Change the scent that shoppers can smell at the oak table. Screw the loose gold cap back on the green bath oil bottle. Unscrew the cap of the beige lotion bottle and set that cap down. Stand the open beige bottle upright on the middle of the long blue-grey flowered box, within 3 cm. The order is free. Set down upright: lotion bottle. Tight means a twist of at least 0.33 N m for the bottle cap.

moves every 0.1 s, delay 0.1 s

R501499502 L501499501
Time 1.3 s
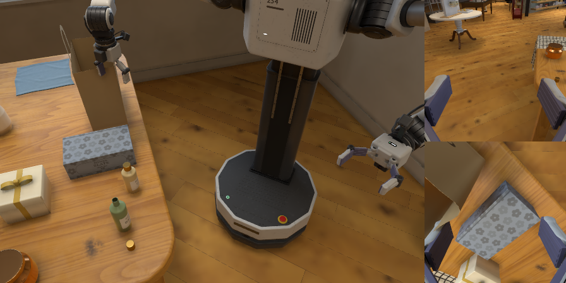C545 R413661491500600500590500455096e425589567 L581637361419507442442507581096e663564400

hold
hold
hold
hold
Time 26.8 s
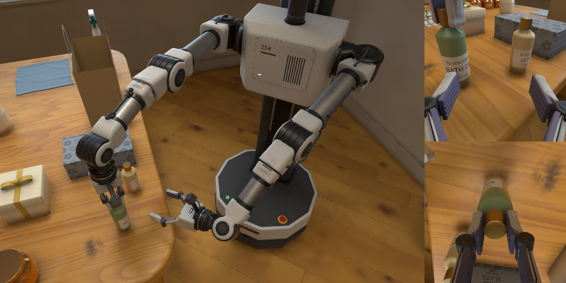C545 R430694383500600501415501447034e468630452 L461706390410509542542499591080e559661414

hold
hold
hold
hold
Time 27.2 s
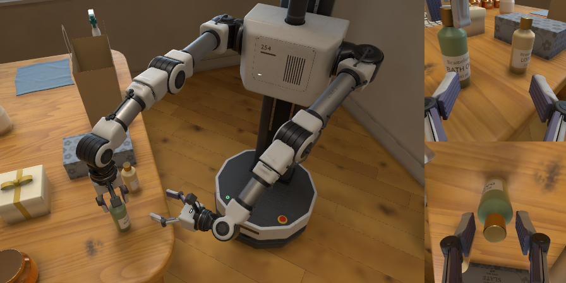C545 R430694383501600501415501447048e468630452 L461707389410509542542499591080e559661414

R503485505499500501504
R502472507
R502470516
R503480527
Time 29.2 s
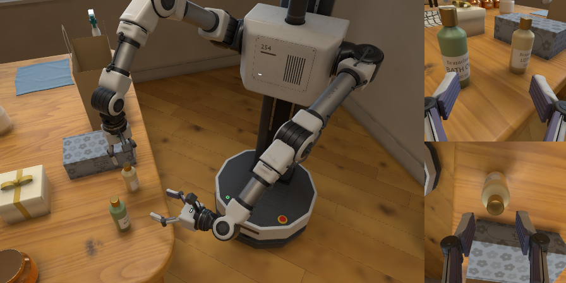C545 R430689421501600501416501446046e461586474 L461706390410509542542499591080e559662414

R502521501
R502517501
R501509501499500500500
R501503501
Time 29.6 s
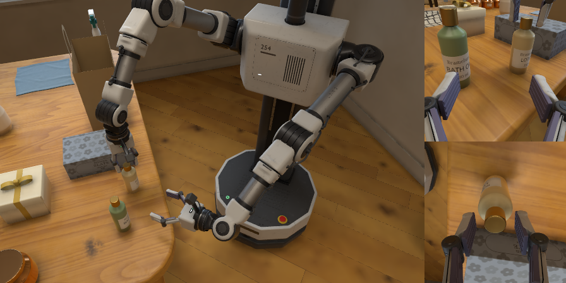C545 R430698421500600501416500446046e460590472 L461706389410509542542499591080e559662414

hold
R502498501500500500460
R501498500500500500460
R501499500500500500460
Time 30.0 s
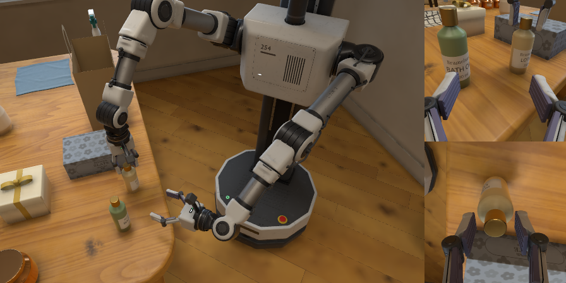C545 R430698421500600500416500446035e460590472 L461706389410509542543499591080e559662414

R501499501500500500475
hold
hold
hold
R502485499500503501500
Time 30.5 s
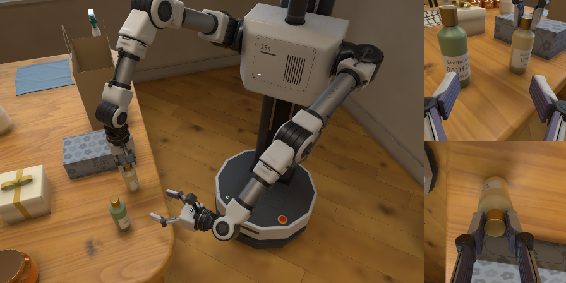C545 R430698421500600500416500446024e460590472 L461706389410509542542499591080e559662414

R505470496500507501500
R513463483500512500500
R522466469500515500500
R530479456500515500500
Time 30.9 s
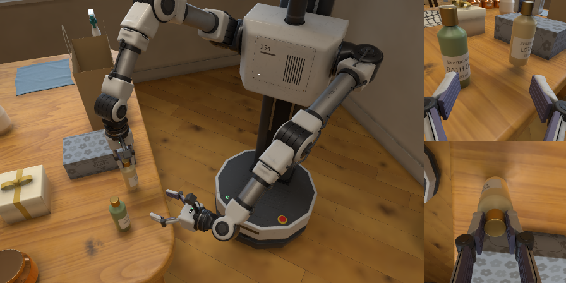C545 R433688417500600500410500457024e467585471 L461706390410509542543499590080e559662414

R534491451500514500500
R535499456499513500500
R536500463499512500500
R537499473499511500500
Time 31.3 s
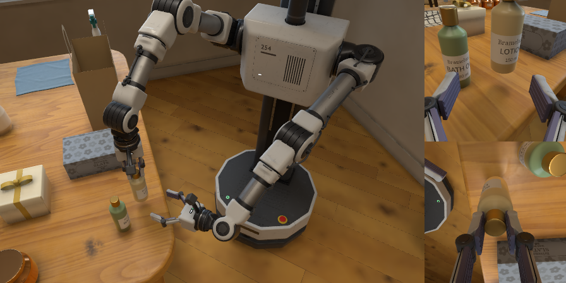C545 R446684398499600501403500475024e479591459 L461707389410509542543499591080e559662414

R538499479499509499500
R534499484499508499500
R527499488499506500500
R516499493499504500500
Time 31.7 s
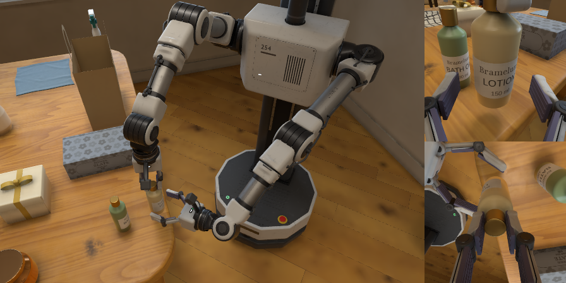C545 R460684390500600501401500487024e488593455 L461706389410509542542499591080e559661414

hold
hold
R501499502
hold
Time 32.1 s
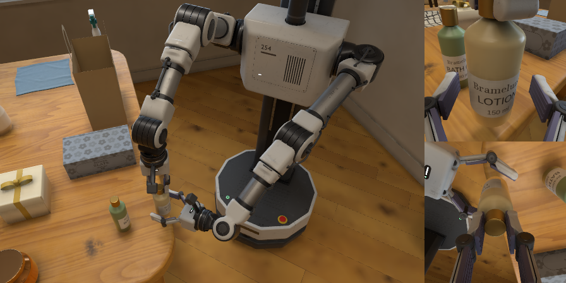C545 R462684388500600500401500490024e489593454 L461706389410509542542499591080e559662414

hold
hold
L502498503500500500460
L502498503500500500460
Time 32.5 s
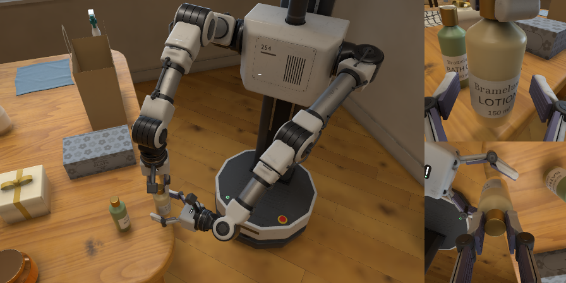C545 R463684388500600500401500490024e489593454 L461706389410509542542499591080e559662414

L503498503500500500460
L503498502500500500460
L503498502500500500460
L502498502499500500490
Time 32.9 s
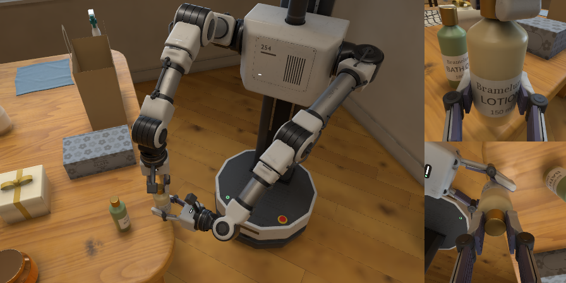C545 R463684388500600500401500490024e489593454 L461707389410509543543499590044e559662414

R501498501500494500500 L502497502499500500490
R501498501500483500500 L502497503500500500490
R501498501500468500500
R501499501500454500500
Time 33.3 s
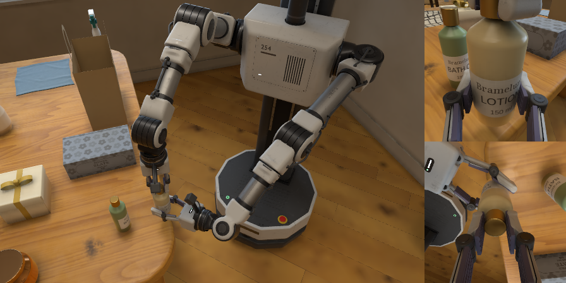C545 R462684388500600500405500468024e489593454 L461706389410509542542500591044e559661414

R501498501500445500500
R501498501500442500500 L503498503
R501498501500441500500
R501498501500442501500
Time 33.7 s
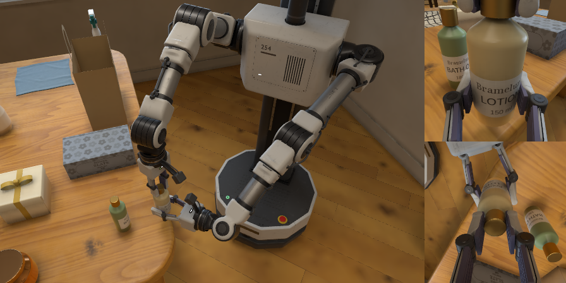C545 R462684388500600501456501410024e489594454 L461707389410509542543500590044e559662414

R501497500499442501500
R501497500499442500500
R501497501500442500500
R501497501499442500500
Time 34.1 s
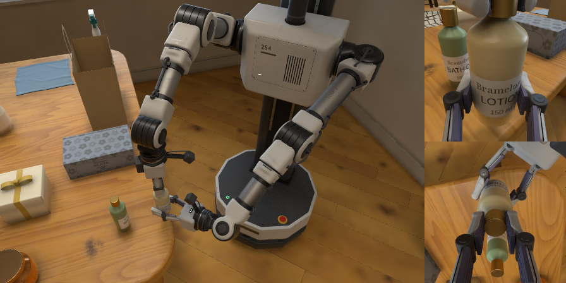C545 R462684388500600501535501406024e489594454 L461706389410510542543500590044e559662414

R502496501499442500500 L503498503501500500500
R502496501500442500500
R502496501500441500500
R501496501500442499500
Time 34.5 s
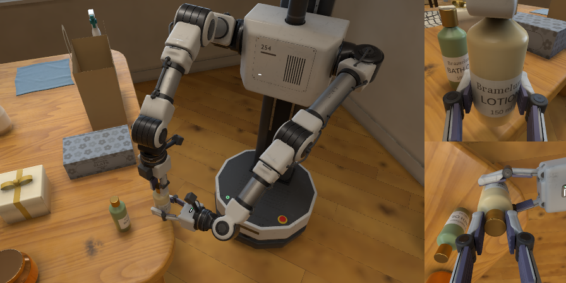C545 R462683388499600501592501462024e489593454 L461706389410510542543501590044e559661414

R501496501500443499500
R501496501500442500500
R502496501500441500500
R502496501500442500500
